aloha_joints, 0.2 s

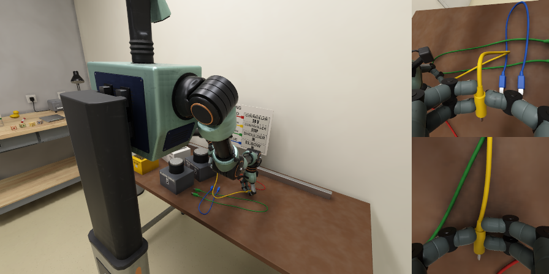R joints 27 -7 50 -6 -78 -51, 548 -173 16, 0 0 -100, 56 83 0, 5, tips 0 -12 128, 12 9 130, -12 10 130. L joints 41 -10 34 33 -96 -71, 509 -6 123, -38 -59 -71, -35 80 -48, 5, tips 0 12 128, 12 -10 130, -12 -11 130. Torso joints 885. Base. Camera -328 -513 717, 75 55 -38, 60 -80 2
[0.721, -0.175, 0.591, 0.570, -1.676, -1.233, 0.04, 0.000, 0.012, 0.128, 0.012, -0.010, 0.130, -0.012, -0.011, 0.130, 0.480, -0.118, 0.880, -0.102, -1.362, -0.896, 0.04, 0.000, -0.012, 0.128, 0.012, 0.009, 0.130, -0.012, 0.010, 0.130, 0.885, 0.000, 0.000, 0.000]

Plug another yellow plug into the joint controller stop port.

[0.723, -0.175, 0.586, 0.570, -1.674, -1.234, 0.00, 0.000, -0.003, 0.119, 0.012, 0.003, 0.122, -0.012, 0.003, 0.122, 0.468, -0.119, 0.935, -0.103, -1.407, -0.901, 0.00, 0.000, 0.004, 0.118, 0.012, -0.004, 0.122, -0.012, -0.004, 0.123, 0.885, 0.000, 0.000, 0.000]
